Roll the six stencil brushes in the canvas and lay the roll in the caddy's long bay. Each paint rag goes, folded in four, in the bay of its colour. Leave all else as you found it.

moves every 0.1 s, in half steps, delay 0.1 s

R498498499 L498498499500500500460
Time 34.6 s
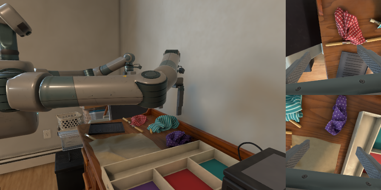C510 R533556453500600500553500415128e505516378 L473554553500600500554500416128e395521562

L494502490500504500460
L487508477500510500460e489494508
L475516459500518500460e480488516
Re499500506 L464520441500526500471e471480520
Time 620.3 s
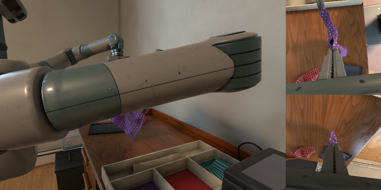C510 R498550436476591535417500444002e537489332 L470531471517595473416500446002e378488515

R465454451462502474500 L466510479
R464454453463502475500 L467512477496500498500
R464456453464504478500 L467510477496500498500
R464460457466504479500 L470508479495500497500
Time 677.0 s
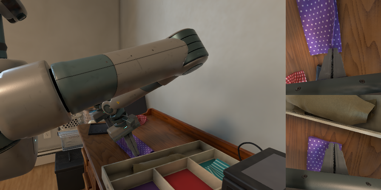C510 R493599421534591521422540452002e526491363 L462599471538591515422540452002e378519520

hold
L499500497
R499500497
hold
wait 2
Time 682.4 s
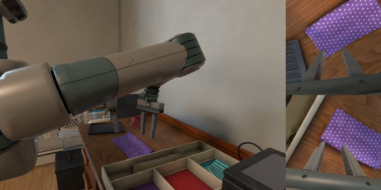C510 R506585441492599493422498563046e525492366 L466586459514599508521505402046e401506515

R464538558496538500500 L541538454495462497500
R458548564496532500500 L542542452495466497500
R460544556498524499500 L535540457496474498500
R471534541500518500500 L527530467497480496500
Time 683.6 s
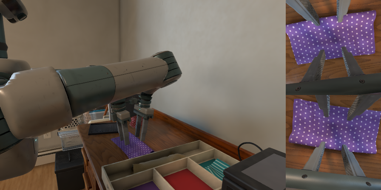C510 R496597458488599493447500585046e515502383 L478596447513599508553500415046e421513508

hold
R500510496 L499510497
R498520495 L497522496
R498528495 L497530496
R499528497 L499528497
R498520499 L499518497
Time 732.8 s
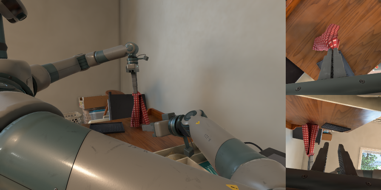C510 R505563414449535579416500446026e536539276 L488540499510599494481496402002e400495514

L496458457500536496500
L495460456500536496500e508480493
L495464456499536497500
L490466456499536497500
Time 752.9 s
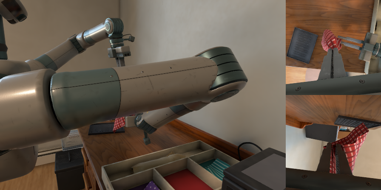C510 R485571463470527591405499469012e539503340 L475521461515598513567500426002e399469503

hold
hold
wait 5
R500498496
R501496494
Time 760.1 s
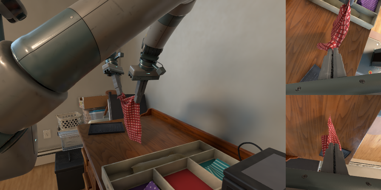C510 R492539438479592534414500449002e516451334 L469541472532586460447481417002e369508519

R487462502476498485500 L499524497490528476500
R487464502476498485500 L497526496490528476500
R486464504476498485500 L497528496490528476500
R488466505474498486500 L497530496489528478500
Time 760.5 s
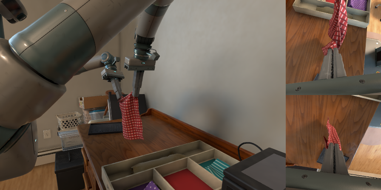C510 R490533439488597519415500448002e507445344 L469547472535578449430485430002e363514519

R488466505475498484500e441478566 L499532493488522475500
R487468507476498485500e438482567 L501534489485516473500
R483470511476500485500 L504536484481514472500
R481472514476500485500 L507536479481512472500
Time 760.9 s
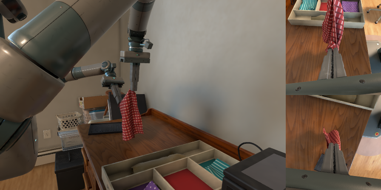C510 R488527441497600503415499447002e495442355 L469553470540567437420492440002e358521519

R481476517478500486500 L510534478483510473500
R482478515480498487500 L510532478486508476500
R485482510485500490500 L506526481487506482500
R488486505490500492500 L504520484491506488500
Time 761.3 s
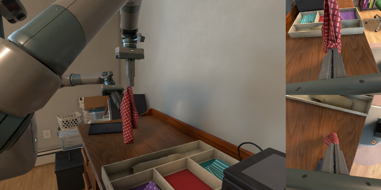C510 R485524444505599491415499447002e488442364 L471558467545554429416498445002e355526519

R495492502496500495500 L501512489
L501506494499502497500
hold
hold
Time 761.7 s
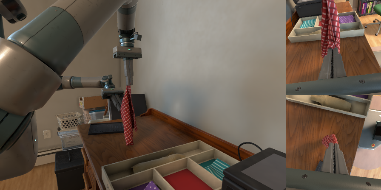C510 R484523445507599488415500447002e484442369 L471560466547549426415500447002e355529518

hold
hold
hold
hold
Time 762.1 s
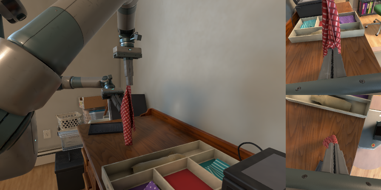C510 R484523445507599488415500447002e484442369 L471560466547549426416500447002e355529518

hold
hold
hold
hold
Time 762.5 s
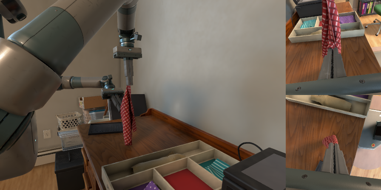C510 R484523445507599488415500447002e484442369 L471560466547549426415500447002e355529518

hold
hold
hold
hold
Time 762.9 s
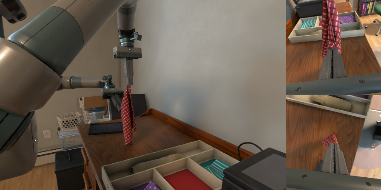C510 R484523445507599488415500447002e484442369 L471560466547549426415500447002e355529518

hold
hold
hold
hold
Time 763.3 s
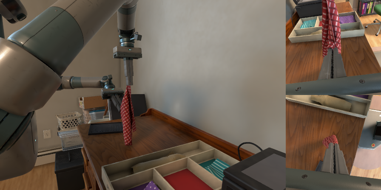C510 R484523445507599488415500447002e484442369 L471560466547549426416500447002e355529518

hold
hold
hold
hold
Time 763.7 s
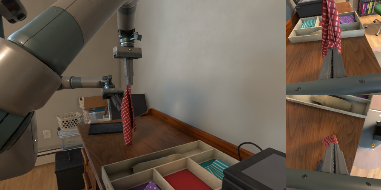C510 R484523445507599488415500447002e484442369 L471560466547549426416500447002e355529518

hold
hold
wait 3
L499498497500500500500
hold
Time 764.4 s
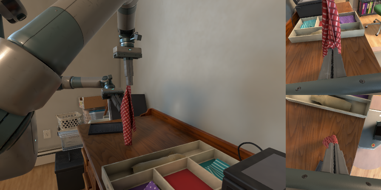C510 R484523445507599488415500447002e484442369 L471560466547549426416500447002e355529518

hold
hold
hold
L497500496502500501522
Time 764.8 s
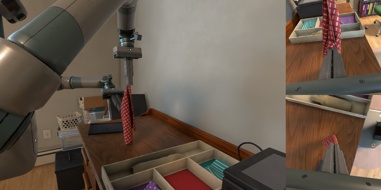C510 R484523445507599488415500447002e484442369 L472560466547548426416500446002e355530518

hold
R497496496
L499498497
hold
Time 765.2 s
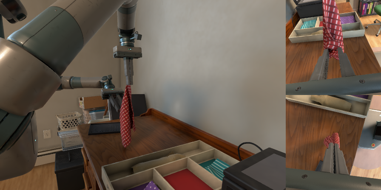C510 R484522445507599488415500447002e483442368 L471560466547548426416500446024e354530518

hold
hold
hold
hold
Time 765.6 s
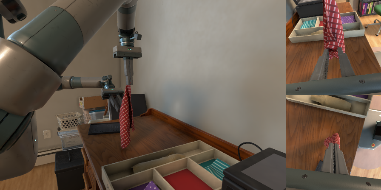C510 R484522445507599488415500447002e483442369 L471560466547548426416500446024e355530518

hold
hold
hold
hold
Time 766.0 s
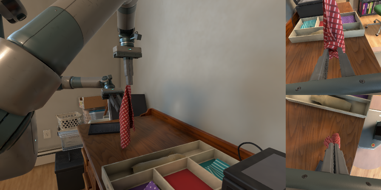C510 R484522445507599488415500447002e483442369 L471560466547548426416500446024e355529518

hold
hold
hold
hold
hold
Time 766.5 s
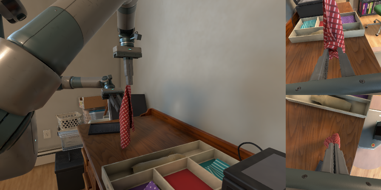C510 R484522445507599488415500447002e483442369 L471560466547548426416500446024e355529518

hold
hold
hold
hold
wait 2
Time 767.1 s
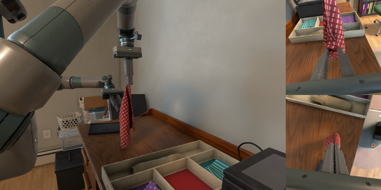C510 R484522445507599488415500447002e483442369 L471560466547548426416500446024e355529518

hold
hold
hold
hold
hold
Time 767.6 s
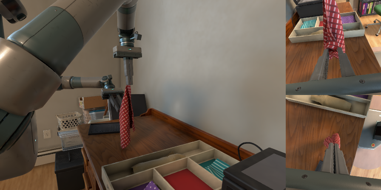C510 R484522445507599488415500447002e483442369 L471560466547548426416500446024e355529518

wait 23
L493504505498500499500
L484512512496502498500
L478518520491500495500
L476520523488500493500
L475524525485498490500
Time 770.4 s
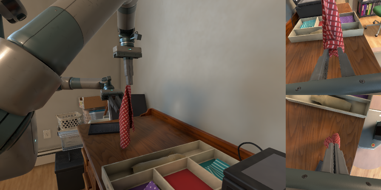C510 R484522445507599488415500447002e483442369 L469562468547546425415500447024e352531518

L478528524483498489500
L479532522483496489500
L480532519485496490500
L483528514487496491500
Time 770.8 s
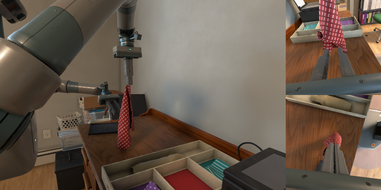C510 R484522445507599488415500447002e484442368 L465567473551535421416500446024e346534516

L488522509490496492500
L493512505
hold
hold
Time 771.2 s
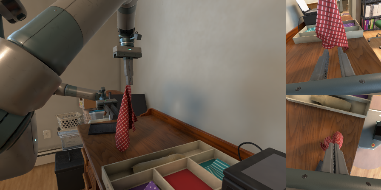C510 R484522445507599488415500447002e484442369 L463572476554527421417500444024e343536515

hold
hold
hold
hold
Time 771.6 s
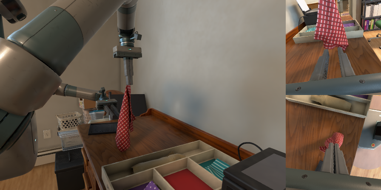C510 R484522445507599488415500447002e484442369 L462572476554527421417500444024e343536515

hold
hold
hold
hold
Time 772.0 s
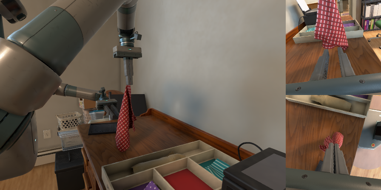C510 R484522445507599488415500447002e484442369 L462572476554527421417500444024e343536515

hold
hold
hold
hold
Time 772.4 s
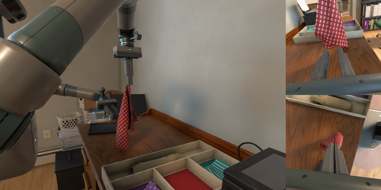C510 R484522445507599488415500447002e484442369 L463572476554527421417500444024e343536515

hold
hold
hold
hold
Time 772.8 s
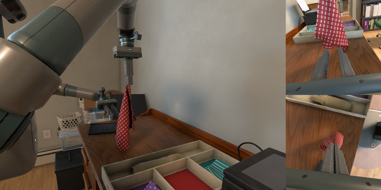C510 R484522445507599488415500447002e484442369 L463572476554527421417500444024e343536515

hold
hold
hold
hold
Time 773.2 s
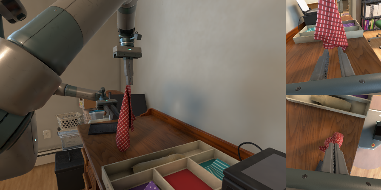C510 R484522445507599488415500447002e484442369 L463572476554527421417500444024e343536515

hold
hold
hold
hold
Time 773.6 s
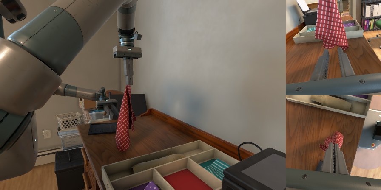C510 R484522445507599488415500447002e484442369 L463572476554527421417500444024e343536515

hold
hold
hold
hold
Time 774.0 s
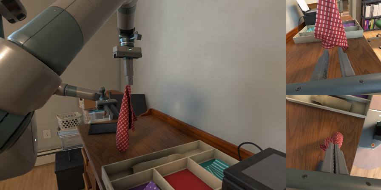C510 R484522445507599488415500447002e484442369 L463572476554527421417500444024e343536515

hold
R502498496500496500500 L500498496500500500506
R504498497500490500500
R506498497500484500500 L501496494
R508498498500478500500
